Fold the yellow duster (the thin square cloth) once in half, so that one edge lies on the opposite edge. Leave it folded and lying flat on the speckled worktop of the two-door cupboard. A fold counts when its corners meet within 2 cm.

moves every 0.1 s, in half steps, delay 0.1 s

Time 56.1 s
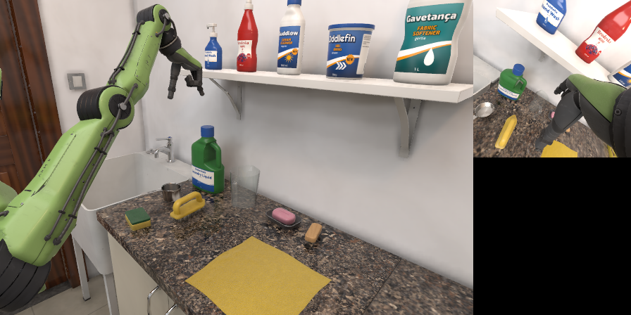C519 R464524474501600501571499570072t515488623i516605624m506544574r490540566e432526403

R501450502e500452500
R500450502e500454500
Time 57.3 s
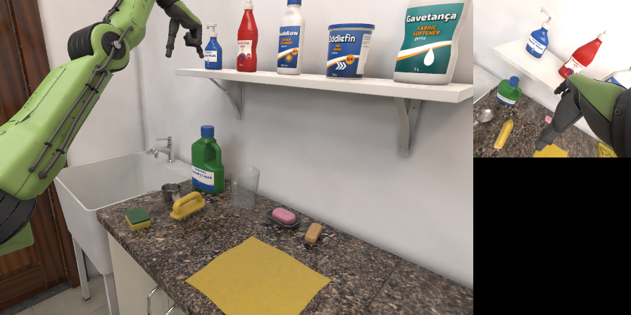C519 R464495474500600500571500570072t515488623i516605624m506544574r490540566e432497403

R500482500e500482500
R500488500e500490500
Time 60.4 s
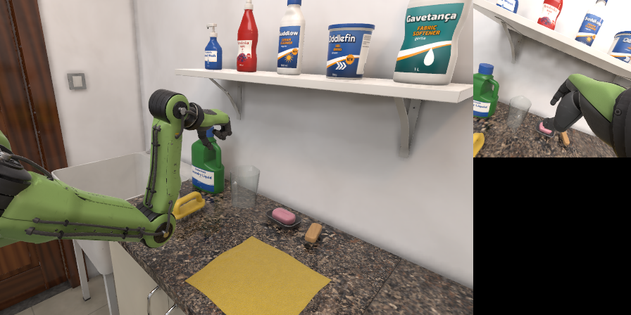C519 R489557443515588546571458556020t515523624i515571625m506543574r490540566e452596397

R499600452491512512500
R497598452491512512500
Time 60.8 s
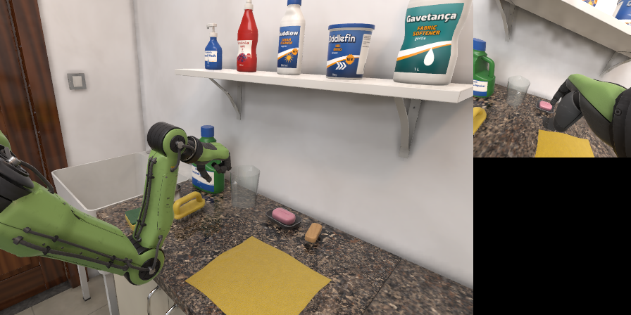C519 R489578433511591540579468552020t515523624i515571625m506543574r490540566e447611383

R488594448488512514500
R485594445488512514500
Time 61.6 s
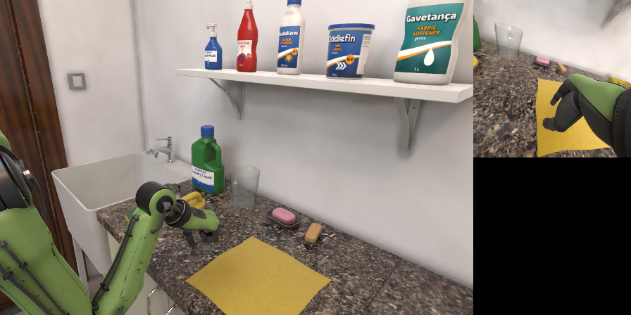C519 R481617409498597523591492540020t515523624i515571625m506543574r490540566e432628351

R491528479495504505500
R498510493
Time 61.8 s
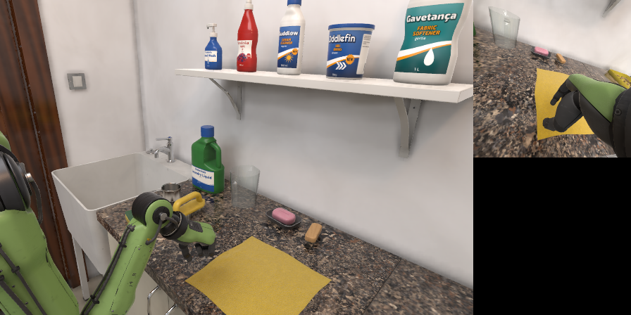C519 R479623405496598519593497538020t515523624i515571625m506543574r490540566e429629345

hold
hold
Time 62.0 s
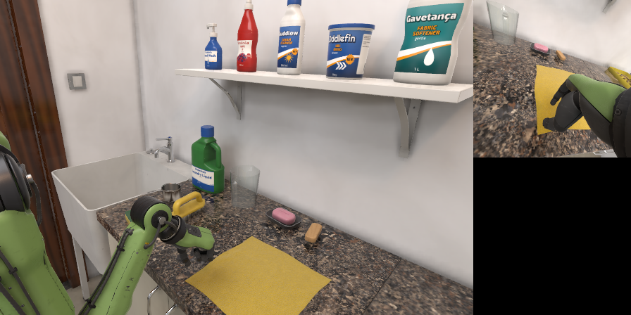C519 R479624404495598518593498537020t515523624i515571625m506543574r490540566e428630344

R501528496498500500500
R504556493
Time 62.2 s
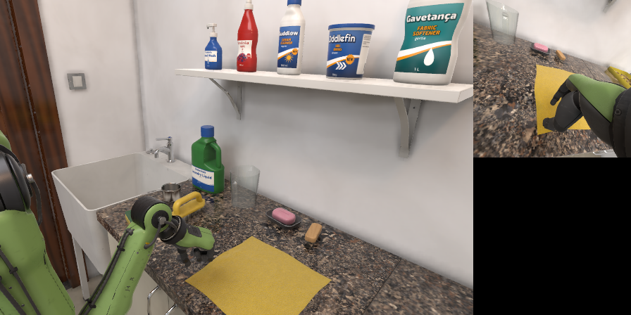C519 R479624404495598518593498537020t515523624i515571625m506543574r490540566e428630344

R502560492
R501542496
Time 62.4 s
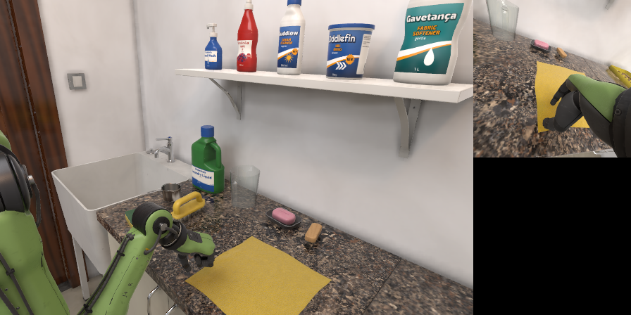C519 R479630403495598517593498537020t515523624i515571625m506543574r490540566e425630340

R500528500
R500520502500500500500
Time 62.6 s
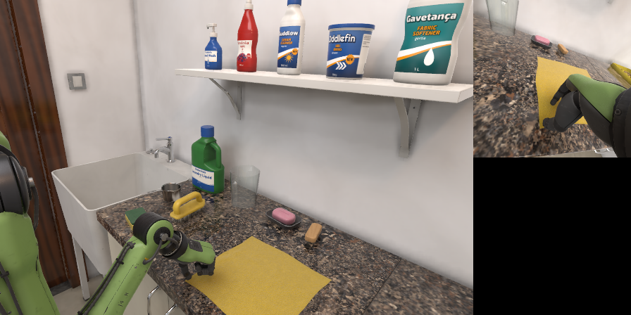C519 R479634403495598518593498537020t515523624i515571625m506543574r490540566e423630337

hold
R500510500500500500500
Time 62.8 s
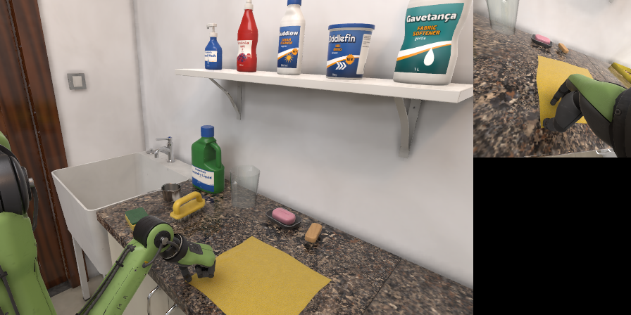C519 R479636403495598518593498537020t514523624i515571625m506543574r490540566e422630336

hold
R502510499
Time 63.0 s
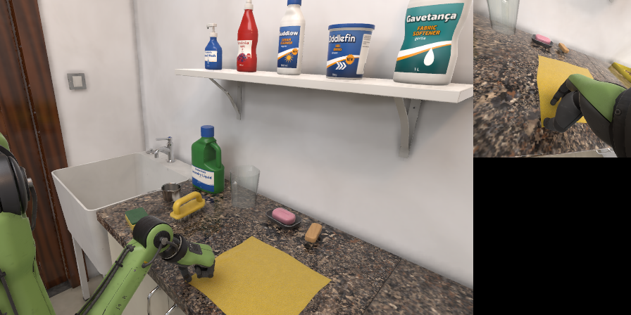C519 R479636403495598518593498537019t514523624i515571625m506543574r490540566e422630336

Rt501502500i500497500
R506508499t501504500i500496500m500500499
R508504502t502509498i501491498m500500497r500500497
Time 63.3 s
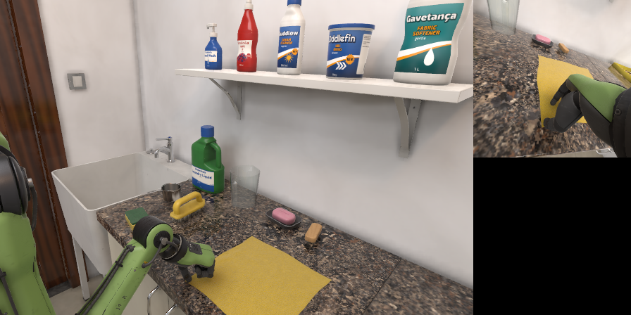C519 R479636403495598518593498537018t514523624i515570625m506543574r490540566e422631336

R510504502t502516496i502486496
R510504502t502517496i502485496m500500497r500500497
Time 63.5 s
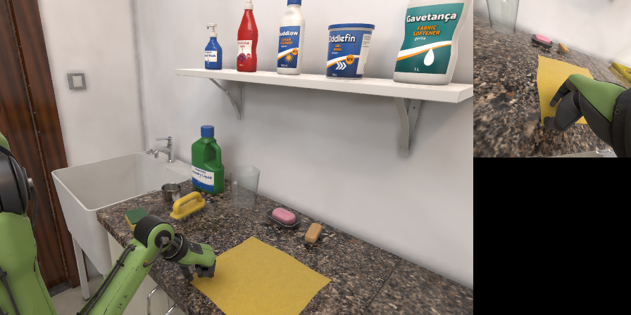C519 R480636403495598518593498537011t515528623i516565624m506543572r490540565e422631337

R508500500498500500500t500509498i501493498m500500497r500500497
R506498501t500499501i500502501m500500497
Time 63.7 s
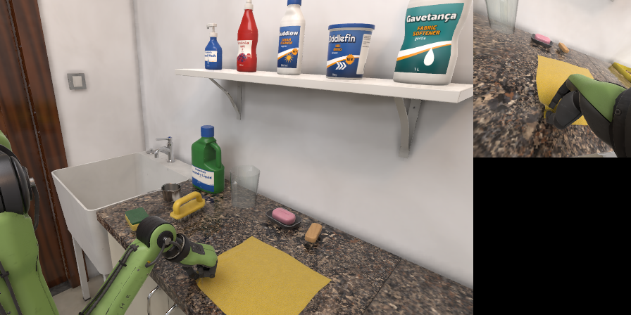C519 R481637403495598518593498537000t516539620i517555622m506543571r490540563e423631337

R506500501t499496502i499504502m500500497r500500497
R505500503m500500497r500501497
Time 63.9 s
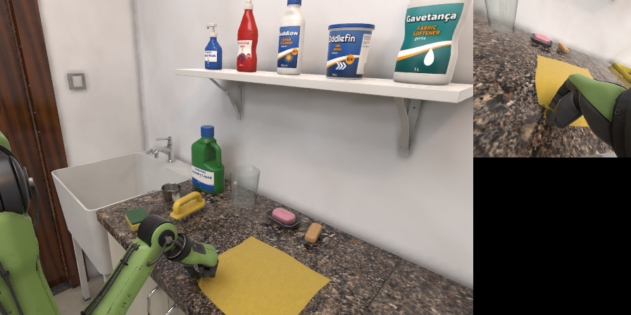C519 R481636404495598517593499537000t516538621i517557622m507543569r490540561e424630337

R508498502t500500501i500499501m500500497
R508500502m500500497r500501497
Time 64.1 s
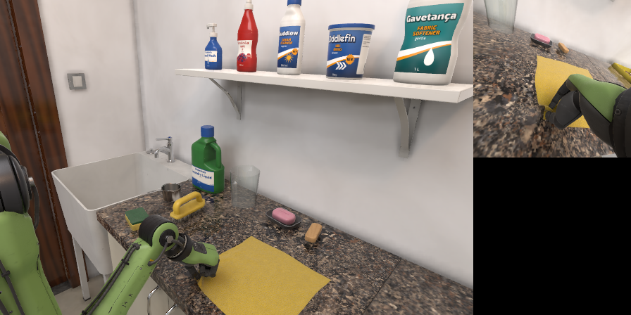C519 R482636404495598517593498537000t516536622i516558624m507543567r490541559e424630337

R508502502t500502500r500501498
R505500503500500500500t500502500i500498500m500501498
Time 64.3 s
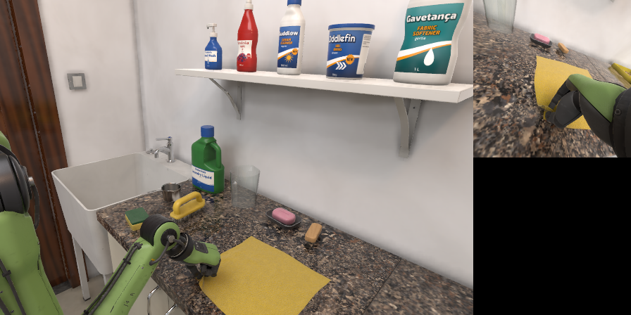C519 R483636404495598517593498537000t516537622i517557624m507543565r490541558e425630338

Rt500502500r500501499
Ri500498499m500501499
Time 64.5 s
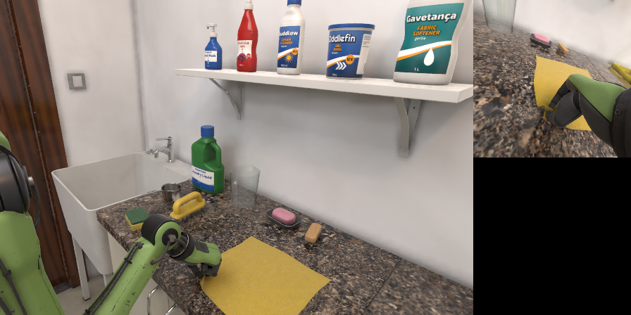C519 R483636404495599517593498537000t516538622i517556624m507544564r490542557e425630338

Rt500502500i500498499
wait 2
R502494500
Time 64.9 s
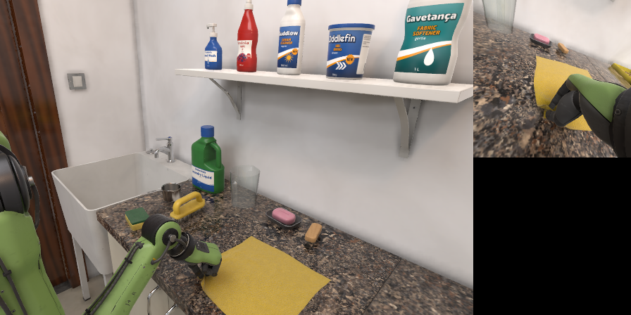C519 R483636404495599517593498537000t516539623i517555623m507545564r490542556e425630338

R504486501498500500500
R511478507
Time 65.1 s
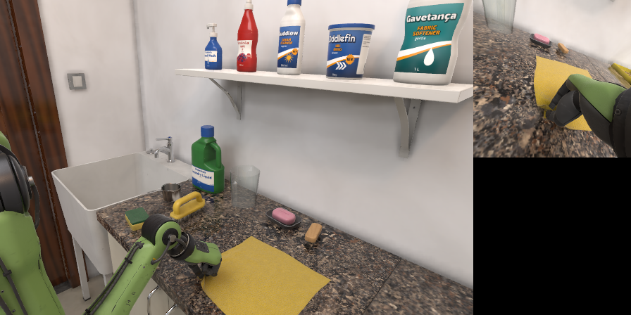C519 R483636404495599516593498537000t516539623i517555623m507545564r490542556e426630338

R521472515499498498500
R533470527493492496500
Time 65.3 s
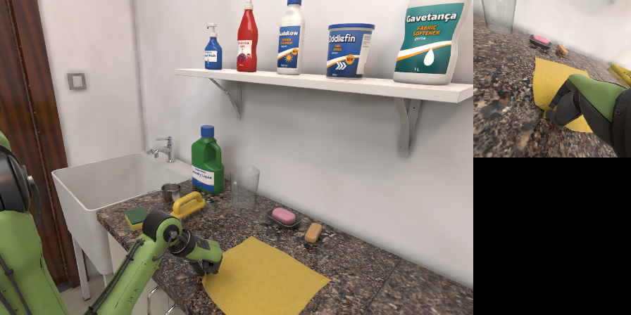C519 R484634405496599516593498537000t516539623i517555623m507545564r490542556e428630340

R545470534487486495500t500502500
R561472538483482492500
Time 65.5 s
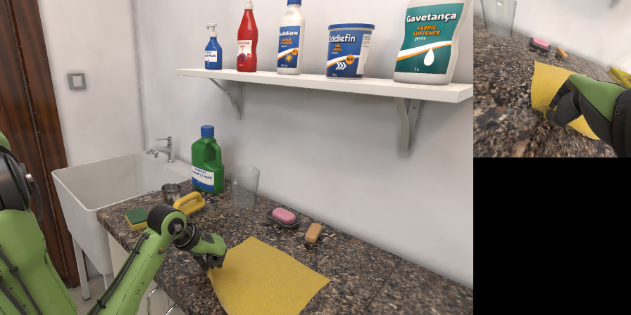C519 R487631407497599514592498539000t516539623i517555623m507545564r490542556e432629344

R575476539484482490500i500498500
R581482540484482490500
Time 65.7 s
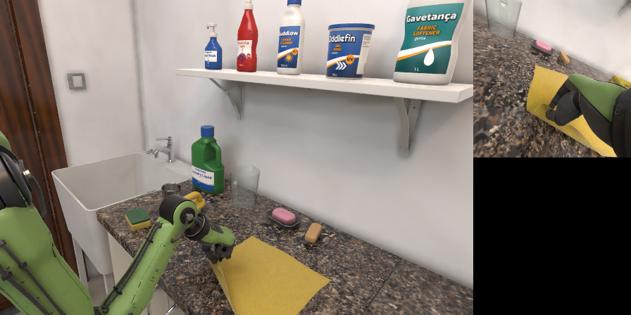C519 R494628411498600508589498545000t516540623i517555623m507545564r490542556e438626351

R581490540484482490500t500504499i501495499
R581496540486482490500t500506498i501493498
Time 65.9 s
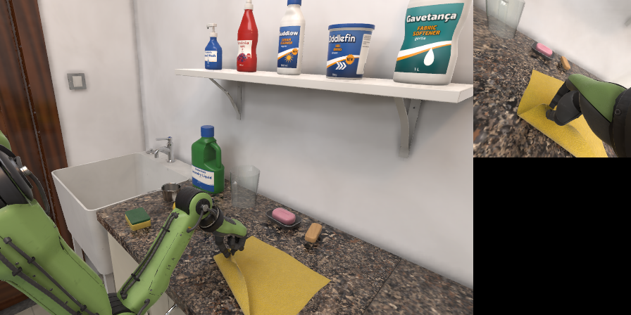C519 R502626415501600502586498551000t516540623i516555624m507545564r490542556e444623356

R579498540488482489500t500508497i501492497m500500499r500501500
R577500539488482489500t501510496i502490496
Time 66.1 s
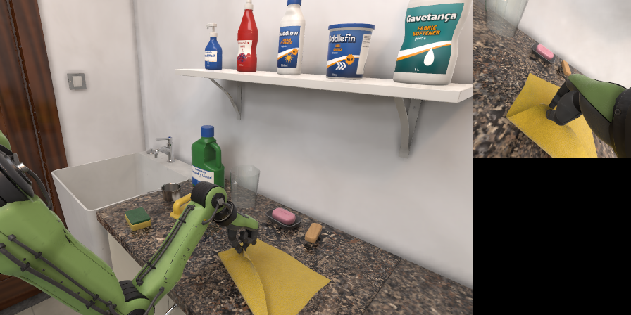C519 R511625419504600496582498557000t516540623i517555624m507545564r490542556e450619361

R575504539488482489500t501512496i502489496
R569506537491482487500t501513495i502488495
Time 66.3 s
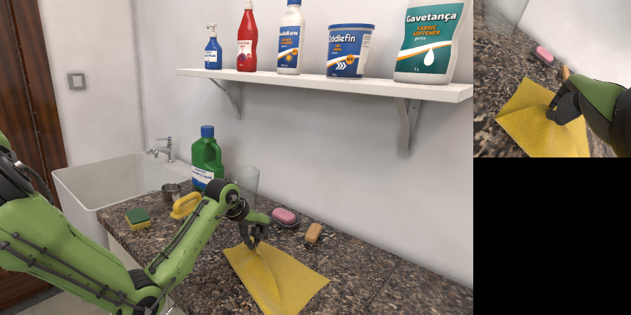C519 R519625423508599492578498562000t516540623i517554624m507545563r490543556e454615365

R561508538493482488500
R544506540494482490500
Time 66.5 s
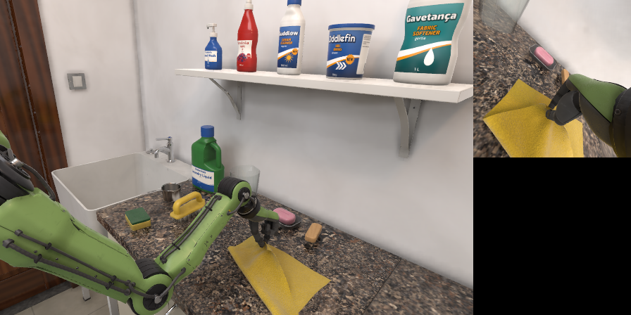C519 R527626427513599489574498567000t516540623i517554624m507545563r490543556e458612369

R527506542494482492500r500500499
R506506543496480493500
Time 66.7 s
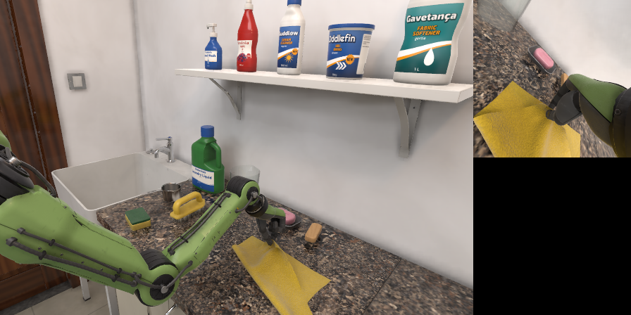C519 R532626431517598487569498572000t516540623i516554624m507545563r490543556e460608372

R488506540498482493500
R471506534499482496500t500508497i501492497
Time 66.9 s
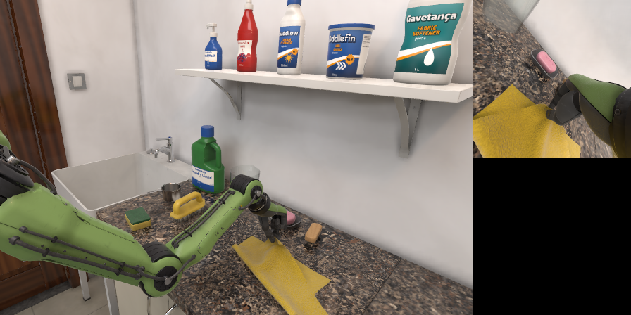C519 R533627435520597486564498577000t516540623i516554624m507545563r490543556e461606375

R460506529499482496500t500504499i501497499
R452508521499482496500r500500501
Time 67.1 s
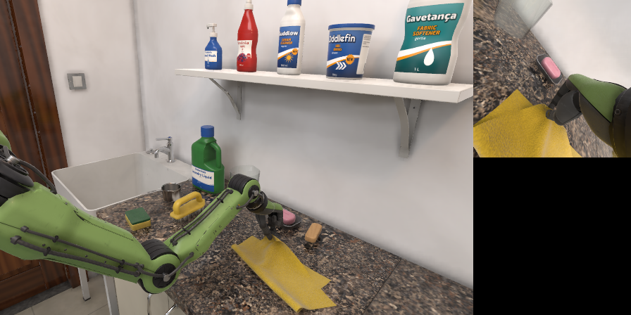C519 R531628439522597487559497581000t516540623i516554624m507545563r490543555e459607377

R449510514499482496500t500504499m500500501
R453516505497482495500i500496499
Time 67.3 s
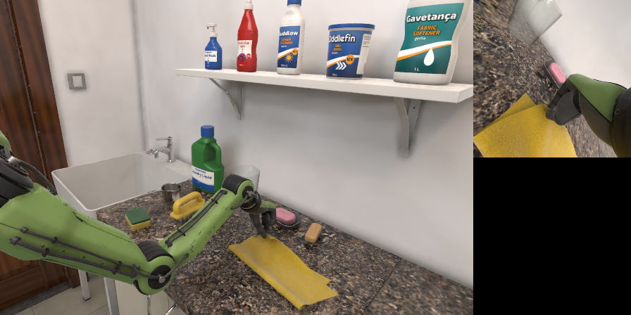C519 R526628441525596489553496585000t516540623i517555624m507545563r490543555e456609378

R461518501496482493500
R469518501499488496500
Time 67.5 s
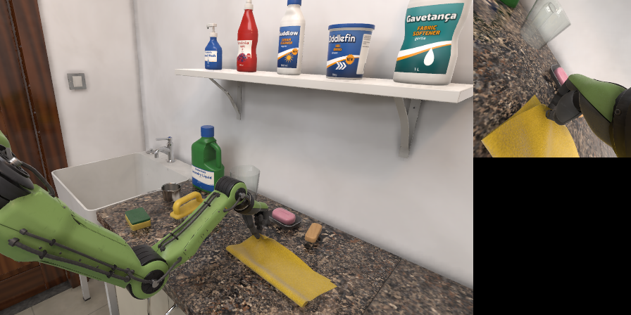C519 R521630442527596489548496588000t516540623i517555624m507545563r490543556e452612377

R477518503500496502500
R483518504501500504500
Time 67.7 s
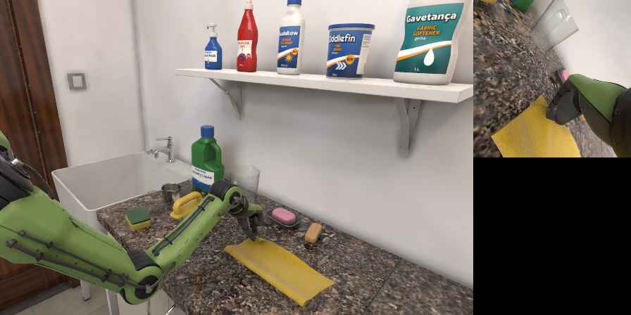C519 R518632442530595490543496590000t516540623i516554624m507545563r490543556e449614376

R489514503
R493508502
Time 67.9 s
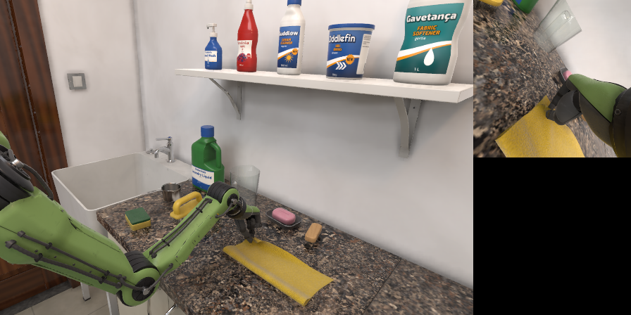C519 R516633442528595490543497590000t516540623i516554624m507545563r490543556e448615376

hold
hold
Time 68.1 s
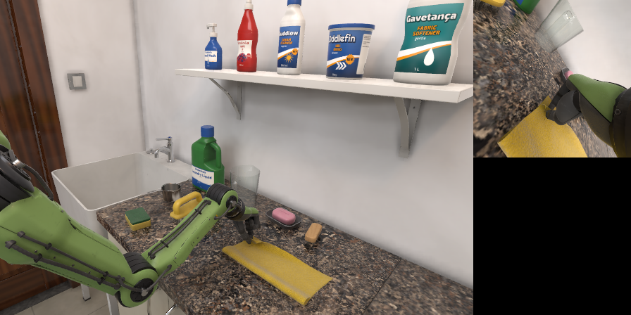C519 R515634443528595490543496590000t516540623i516554624m507545563r490543556e447615376

hold
Rr500499500
Rt500503499i500497499m500500502r500499502
Rt500498500i500502500m500500504r500498506
Rt499494501i499505501m499499509r500497507
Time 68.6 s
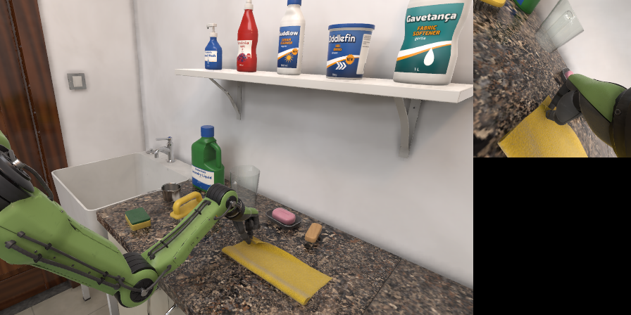C519 R515635443528596490543496590000t516540623i516554624m507544564r490543557e447615376

Rt499494501i499506501m499500506r500498507
Rm500500503r500499505
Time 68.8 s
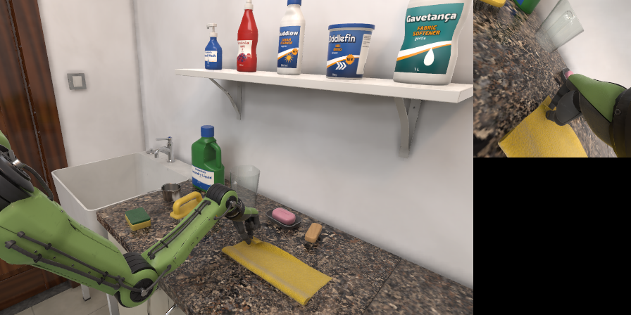C519 R515635443528596490543496590000t515538624i516556624m507544568r490541561e447615376

Rt500497500i499503500m500500502
R505500497501500496500t500495500i499505500m500500502
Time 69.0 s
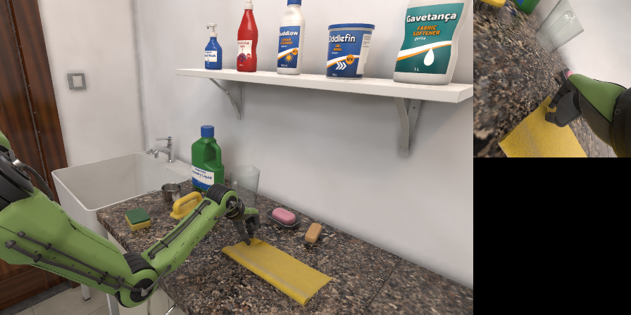C519 R515635443528596490543496590003t515534624i516560625m506544571r490540565e447615376

R511498497504500493500t501498500i500502500
R510498494506500491500t500492500i499507500m500500502
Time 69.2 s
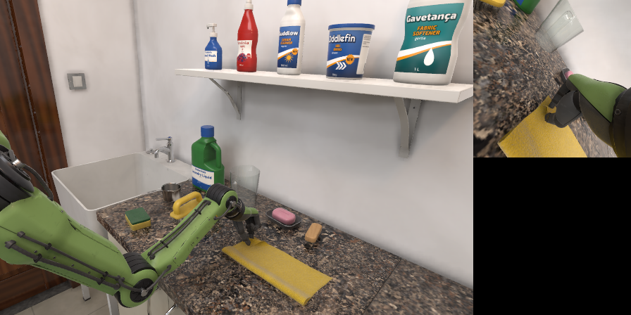C519 R516634443529595491543496590006t515532624i515561625m506544573r490540566e447615376

R504496493509500490500t500497500i500503500
R500496492509500490500t500491500i500510500
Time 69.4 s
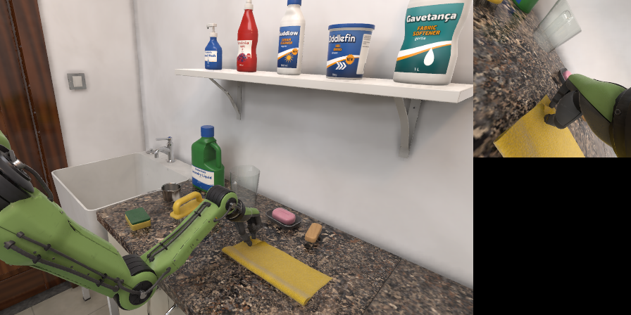C519 R517634442532595493543493590009t515530624i515563625m506544573r490540566e446616374

R500498492508500492500t500498500i500502500
R499498494506502493500t500491500i500509500
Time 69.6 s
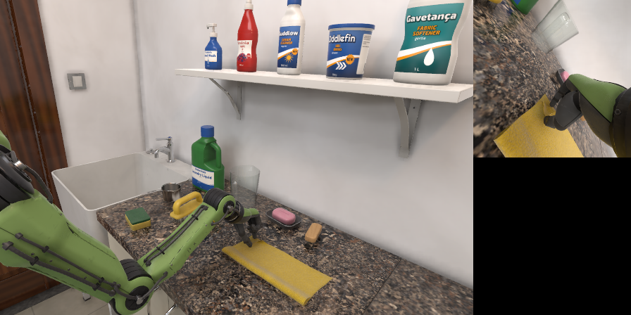C519 R517634441535593496543488590014t515526624i515567625m506544574r490540566e445618372

R499498494505500495500
R501498496503500495500
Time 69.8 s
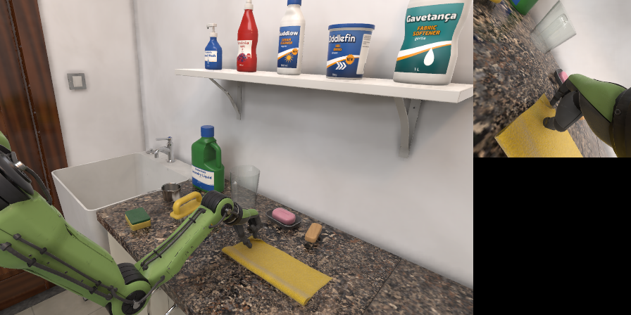C519 R517634441538593498543485589019t515523624i515570625m506544575r490540566e444619371

hold
hold
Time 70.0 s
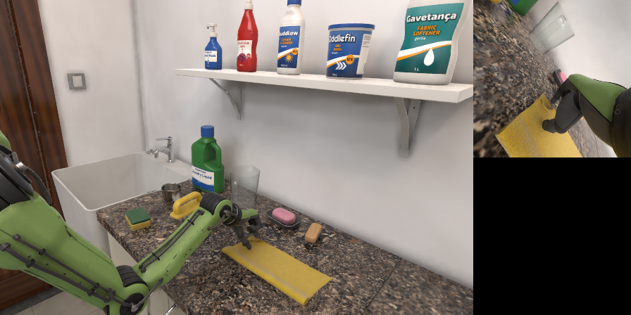C519 R517633440540592499542483589027t515518624i515576625m506544575r490540566e443620370

hold
R501500506500500502500t501502500i500498500
